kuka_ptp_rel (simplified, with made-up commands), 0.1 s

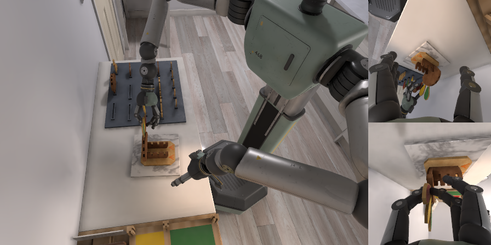R joints 87 66 -121 111 -19 -3 -23, 534 -220 133, 39 51 -77, -84 53 -8, 1, tips 0 -13 145, 23 35 147, 0 6 143, -23 34 147. L joints 94 43 -110 112 -48 0 -9, 503 84 184, 10 -41 -91, 97 24 0, 126, tips 0 76 145, 23 -74 147, 0 -74 147, -23 -74 147. Torso joints 831. Base. Camera 725 344 954, -34 -48 -81, -84 53 4

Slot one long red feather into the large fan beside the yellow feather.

R: PTP_REL {A1 -0.16, A2 -0.27, A3 0.04, A4 -0.13, A5 0.12, A6 -0.12, A7 0.08}
R: GRIP(0.0)
